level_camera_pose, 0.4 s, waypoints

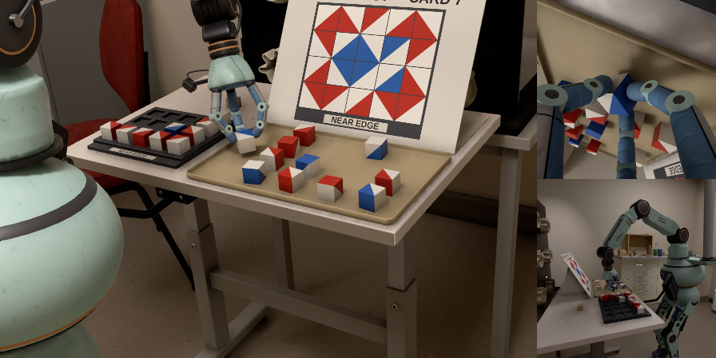R -102 548 1289, 13 92 -37, 75 16 65, 24, tips 0 -24 146, 8 5 145, -23 13 146. Base. Camera 1312, -4 45 89, 100 9 0
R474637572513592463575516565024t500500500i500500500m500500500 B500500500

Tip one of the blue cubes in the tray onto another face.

R473640571515585449571526565009t500504499i500501500m504496498 B499500500
